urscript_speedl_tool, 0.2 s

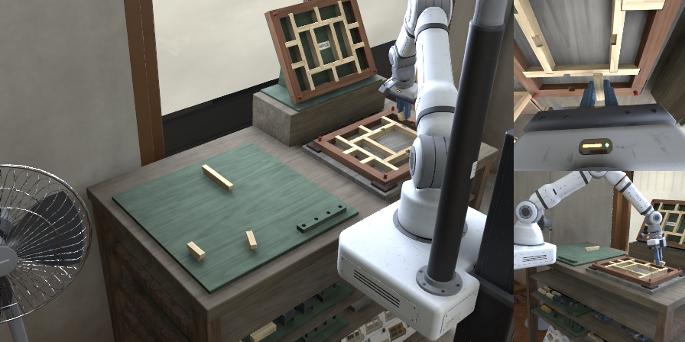R 495 903 1751, 19 97 16, -67 1 74, 15. Camera 996, 1 54 84, 100 -1 0

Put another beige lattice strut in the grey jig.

speedl(in_tool([-0.065, -0.026, 0.082, 0.04, 0.00, 0.18]), a=5)
rq_move(255)
